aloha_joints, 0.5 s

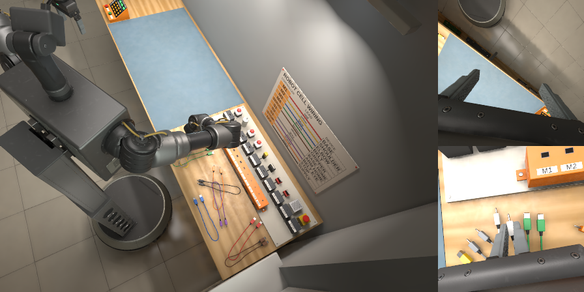R joints 65 26 -120 93 -47 -49 -6, 487 -245 58, 40 -16 -90, -36 -93 1, 11. L joints -15 128 20 128 -67 29 146, 368 436 512, 0 0 -100, 0 100 0, 110. Torso joints 924. Base. Camera -103 -584 1360, 42 18 -89, 59 -80 11
[-0.257, 2.228, 0.357, 2.242, -1.166, 0.501, 2.554, 1.00, 1.137, 0.452, -2.094, 1.618, -0.817, -0.864, -0.109, 0.10, 0.924, 0.000, 0.000, 0.000]

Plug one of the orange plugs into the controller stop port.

[-0.261, 2.226, 0.356, 2.243, -1.165, 0.497, 2.554, 1.00, 1.307, 0.440, -2.068, 2.038, -1.164, -0.854, 0.060, 0.00, 0.925, 0.000, 0.000, 0.000]
